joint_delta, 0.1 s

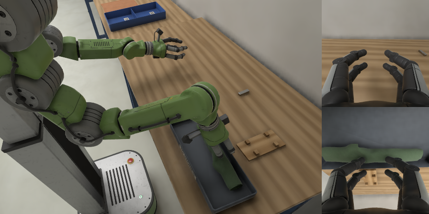R joints 21 -17 30 99 150 113 34, 463 -314 913, 35 -1 -94, 1 100 0, 45, tips 18 -31 147, 18 30 146, -18 31 147, -18 -31 146. L joints -1 -57 70 63 164 2 -75, 547 189 971, 97 -1 -26, -2 -100 0, 40, tips 18 28 147, 18 -28 147, -18 -28 147, -18 28 146. Torso joints 802. Base. Camera 203 -609 1498, 18 66 -73, 94 -34 -8

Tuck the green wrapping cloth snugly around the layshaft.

R495515497486501497507501t501500499i500501500m500500500r500499500 L500501500500500501500501t500500500i500500500m500500500r500500500 B500500500
